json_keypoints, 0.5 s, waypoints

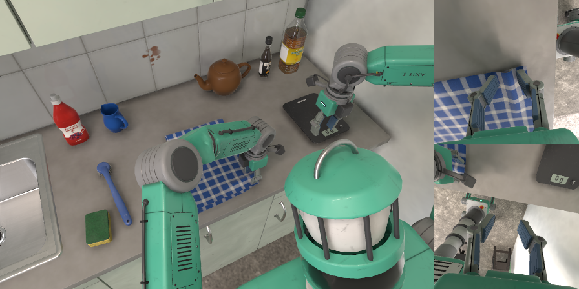R 404 -268 230, 0 0 -100, 2 -100 0, 42. L 457 -90 15, 0 0 -100, -100 -2 0, 34. Base. Camera 12 226 884, 55 -24 -80, -40 -92 0
{"right": {"points": [403.9, -267.7, 349.9, 403.4, -236.6, 229.9, 404.5, -299.0, 229.9]}, "left": {"points": [457.3, -89.9, 134.6, 430.2, -90.5, 14.6, 484.4, -89.3, 14.6]}, "base": [0.0, 0.0, 0.000]}

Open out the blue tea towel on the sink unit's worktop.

{"right": {"points": [404.2, -267.9, 350.0, 403.7, -236.8, 229.9, 404.8, -299.2, 230.0]}, "left": {"points": [457.5, -89.2, 131.2, 439.6, -89.4, 11.2, 475.0, -88.6, 11.2]}, "base": [0.0, -0.2, 0.000]}
